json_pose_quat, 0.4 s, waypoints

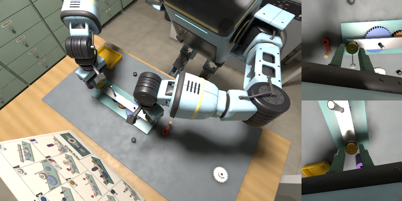R 598 -144 88, 0 0 -100, 99 15 0, 35. L 556 123 88, 0 0 -100, -13 -99 0, 35. Base. Camera 713 291 676, -32 -32 -89, -70 72 0
{"right": {"position": [0.598, -0.144, 0.088], "rotation": [0.000, 0.651, 0.759, 0.001], "gripper": 0.035}, "left": {"position": [0.556, 0.123, 0.088], "rotation": [0.001, 0.998, -0.063, 0.000], "gripper": 0.035}, "base": [0.000, 0.000, 0.000]}

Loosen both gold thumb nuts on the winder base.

{"right": {"position": [0.598, -0.144, 0.083], "rotation": [0.000, 0.858, 0.513, 0.000]}, "left": {"position": [0.556, 0.123, 0.082], "rotation": [0.001, 0.925, -0.380, 0.000]}}
